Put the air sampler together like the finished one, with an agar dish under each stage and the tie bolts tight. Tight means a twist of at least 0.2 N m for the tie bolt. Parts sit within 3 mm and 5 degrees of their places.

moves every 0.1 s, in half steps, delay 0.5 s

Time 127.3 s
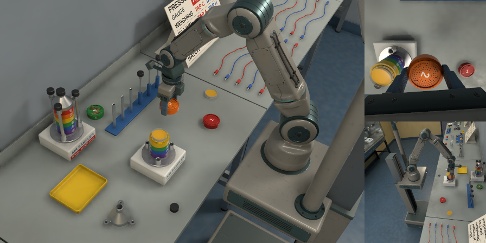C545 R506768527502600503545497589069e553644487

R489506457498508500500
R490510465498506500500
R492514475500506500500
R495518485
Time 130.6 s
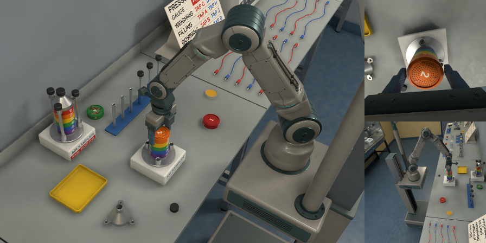C545 R499777500502600502559497581079e547646475

R541486576500500500494
R546498584
R546504584
R544510584
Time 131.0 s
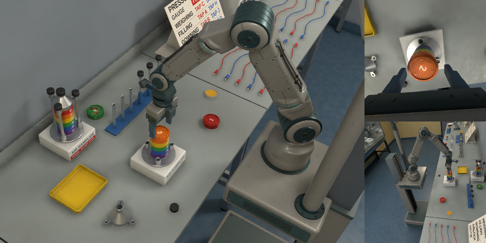C545 R500768502502600502559497581079e553643474

R544516584
R544522584
R546526584500500500503
R546526582
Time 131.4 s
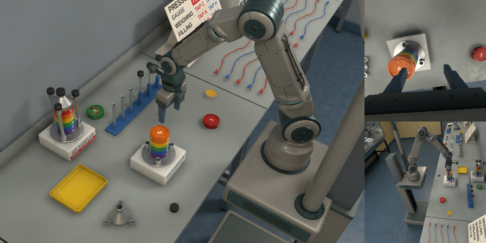C545 R508765517502600502559497581076e558640481

R544526582500500500496
R544528582e490524552
R544528584
R544528582
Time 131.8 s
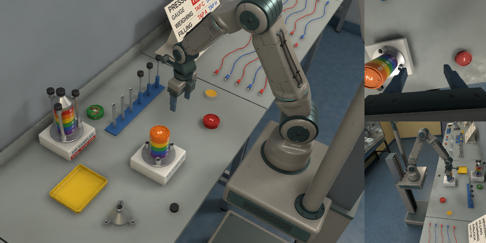C545 R517768535502600502559497581076e557641491

R546528582
R546528582
R544526582
R544526580502500500503
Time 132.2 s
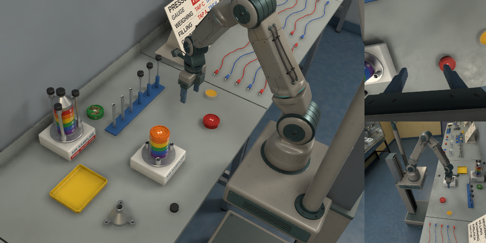C545 R527774552502600501559498581075e556646503

R544526582
R544526580502500500496
R543526578500500500495
R540528570
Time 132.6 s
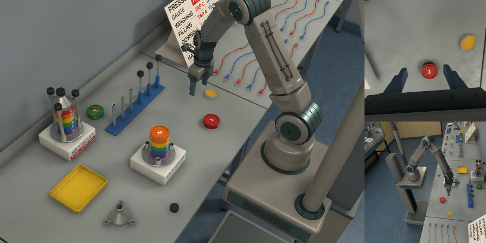C545 R536780570502600501559498581075e556652517

R535532563
R526540546
R518548534
R509550519
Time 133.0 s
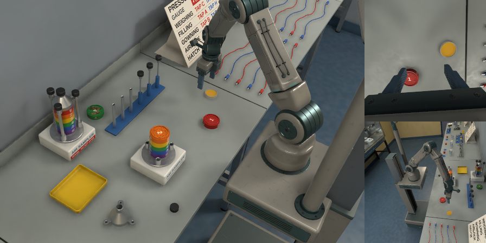C545 R546785587502600502559497581078e559659529

R504548510
R502542502
R502536500e492524511
R500526500
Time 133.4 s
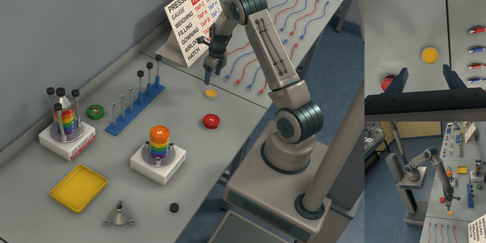C545 R553792600502600501559498581073e562668540

R500520500
R500516500
R500514500
R500508498
